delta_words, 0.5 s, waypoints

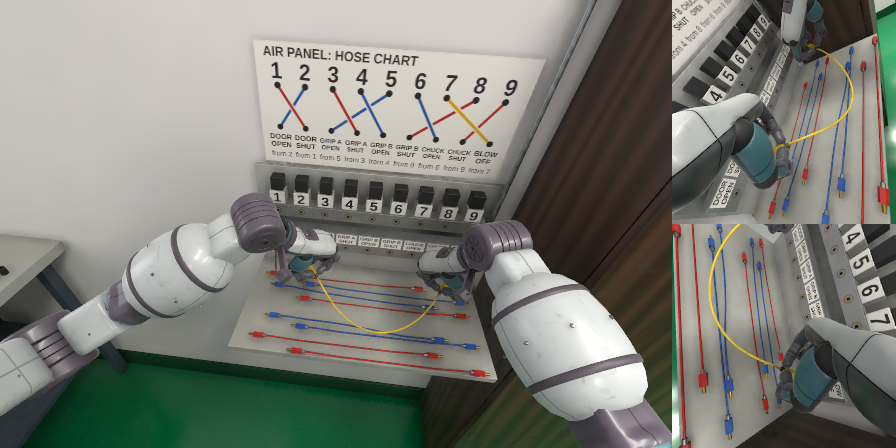R 287 586 483, 36 93 6, -61 18 77, 0, tips 25 46 132, 28 73 135, 9 55 78. L -28 565 508, -6 99 16, -83 4 -55, 0, tips 25 -44 133, 27 -72 135, 9 -56 79. Base. Camera 708, 3 63 78, 100 -4 0

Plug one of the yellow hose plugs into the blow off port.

R right 35 up 5 away 2 tipnear 9 ccw 26 tipright 10t501506497i501492496m500500500 L right 89 up 18 near 12 tipaway 2 cw 24 tipright 4t501494497i502507496m500500500 B500500500
